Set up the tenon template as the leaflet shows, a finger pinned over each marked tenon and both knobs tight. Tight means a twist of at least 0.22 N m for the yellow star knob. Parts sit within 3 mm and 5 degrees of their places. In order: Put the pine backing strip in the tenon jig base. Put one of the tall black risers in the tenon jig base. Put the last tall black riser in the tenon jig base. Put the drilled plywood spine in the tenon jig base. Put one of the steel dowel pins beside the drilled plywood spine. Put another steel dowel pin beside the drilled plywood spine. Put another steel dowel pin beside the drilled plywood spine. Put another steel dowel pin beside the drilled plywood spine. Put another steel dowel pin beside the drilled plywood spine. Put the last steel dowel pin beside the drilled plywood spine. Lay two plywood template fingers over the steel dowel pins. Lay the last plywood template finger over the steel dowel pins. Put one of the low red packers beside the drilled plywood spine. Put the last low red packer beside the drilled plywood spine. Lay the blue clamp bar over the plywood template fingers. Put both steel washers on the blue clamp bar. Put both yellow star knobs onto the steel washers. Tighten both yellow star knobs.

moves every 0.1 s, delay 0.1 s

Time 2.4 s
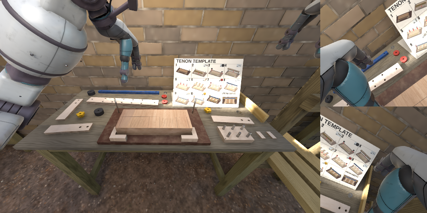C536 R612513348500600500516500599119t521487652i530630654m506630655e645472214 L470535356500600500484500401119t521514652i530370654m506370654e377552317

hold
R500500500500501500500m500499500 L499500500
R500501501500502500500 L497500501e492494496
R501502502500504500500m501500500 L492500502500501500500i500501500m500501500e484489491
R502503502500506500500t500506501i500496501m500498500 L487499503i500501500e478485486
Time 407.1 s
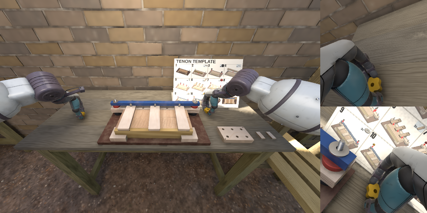C536 R570599375500600500488500599033t522530653i530583655m506583655e647558262 L385599367500600500550500413032t522469653i530417655m506417655e327539252

Rt500505500i500495500m500495500 Lt500496500i500505500m500505500
Rt499500500i500495500m500499500 Lt500499500i500501500m500501500
Rt500504499i500498499m500498499 Lt500493499i500503499m500502499
Rt500511497i500495498m500496498 Lt501487497i500507498m500504498
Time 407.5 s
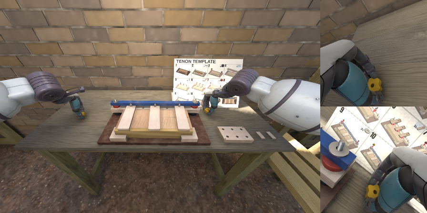C536 R570599375500600500488500599029t522530654i530580655m506580655e647558262 L384599367500600500550500413029t522468654i530419655m506419655e327539252

Rt501516496i500493497 Lt501483495i500510497m500505497
Rt500512497i500494498
Rm500495499 Li499510497m501506498
Ri499494499 Lt500491498i499508498m501505499
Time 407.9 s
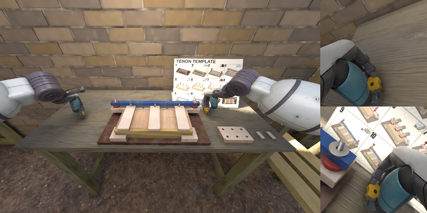C536 R570599375500600500488500599026t522533653i530579654m505580655e647558262 L385599367500600500550500413024t522464652i530420654m505420654e327539252

Rm501495498
hold
Li500507498
hold
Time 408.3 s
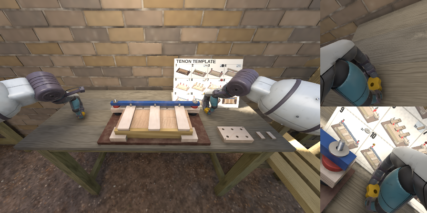C536 R570599375500600500488500599026t522533653i530579654m506580655e647558262 L384599367500600500550500413024t522465653i530421654m506421654e327539252

R500499500
R500496500 L500498500t500488497
R500492499 L501496500i499507498
R500487498 L501493500i499508498
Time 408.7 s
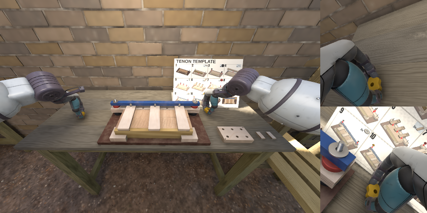C536 R570597375500600500488500599026t522533653i530579654m506580655e647558262 L385598367500600500550500413024t522465653i530421654m506421654e327539252

R500481498 L500490500t501488497
R500474498500498500500 L500486500t501487497
R499469497500495500500 L500483500
R500467497500490500500 L502481500
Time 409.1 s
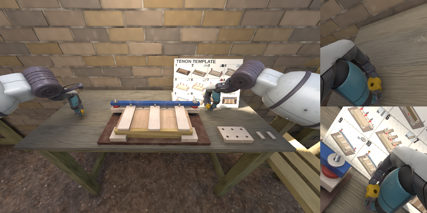C536 R570587374500600500485500599026t522533653i530579654m506580655e648554262 L385593367500600500550500413024t522465653i530421654m506421654e327538252

R499469496500486500500e503486499 L504480501t501486497i500509498m500505499
R499474497500485500500t500512498i500493498e502487499 L507481501
R499480497500484500500t500513497i500491497m500494498 L511483501i500510497
R497483498500484501500t501515496i500490497 L513483501m501506498
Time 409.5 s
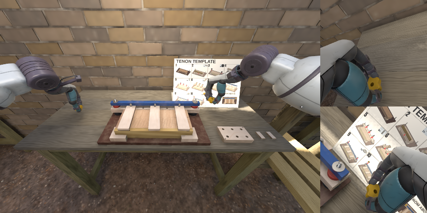C536 R569577373501600501464500593026t522533653i530579654m506580655e649550262 L388585367500600500550500413024t522465653i530421655m505421655e328537254

R496486498499484501500 L515485501500499500500
R496486499499484500500m501494498 L516485501i499509497
R495488499500484500500 L517486501
R494490498500484500500 L517485501
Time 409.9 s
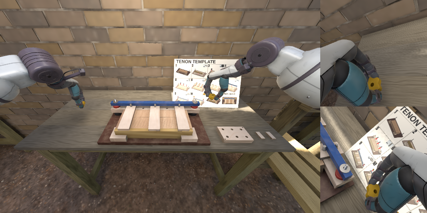C536 R567571372500600500444500583025t522534653i530579654m506580654e648549264 L394579368500600500551500414024t521465653i530421654m506421655e329537259

R493491498499484500500 L517485501
R493492499499485500500 L517486501500499500500t502485496
R493494499500485501500e495498508 L516486501
R494496498500484501500 L517486501
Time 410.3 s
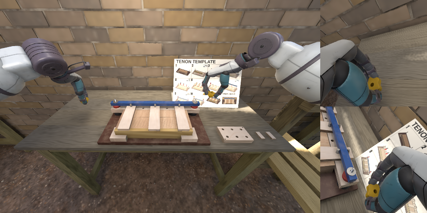C536 R565568372500600500426500568025t522534653i530579654m506580655e645549267 L401573368500600501551500414024t522465653i530421654m506421655e332535265

R494497498500484500500 L517487501499499500500
R493498498499484500500 L517488500e507492516
R493499498499484500500 L517489501
R492499498500484500500 L518489501
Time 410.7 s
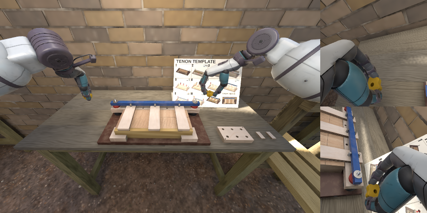C536 R562566370500600500413500549025t522534653i530579654m506580655e642550271 L408567368500600500552500415024t522465653i530421654m506421655e335532271

R492499498500485500500 L520492501500499500500
R491499499500485500500 L521494501
R490499499499484500500e489498514 L521496501
R489499499499484500500t501513497i499492498 L521498502
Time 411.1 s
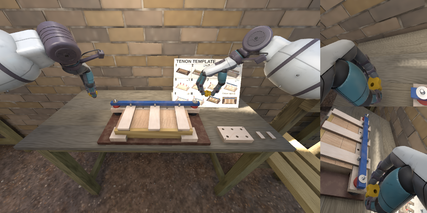C536 R558566370500600500404500528025t522534653i530579654m506580655e638550276 L416565368500600500553500415024t522465653i530421654m506421655e339531278

R489499499500484500500t501515497i499491498 L521500503500499500500
R490499499500484499500 L521501503
R490500499500484499500 L521502502e511495516
R489499498500484500500m500493497 L521501502
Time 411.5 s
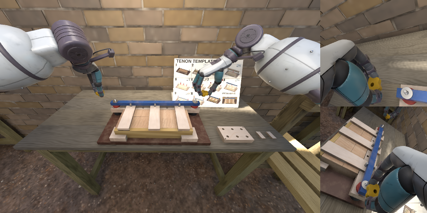C536 R554566369500600501400500505025t522534653i530579655m506580655e633550282 L425565369500600500554500416023t522465653i530421654m506421655e343530285

R488499498499485500500 L521500501500499500500
R489500498499486500500 L520501501
R489500499500486500500 L519501502
R490500499500488499500t501514496m501494498 L516501501
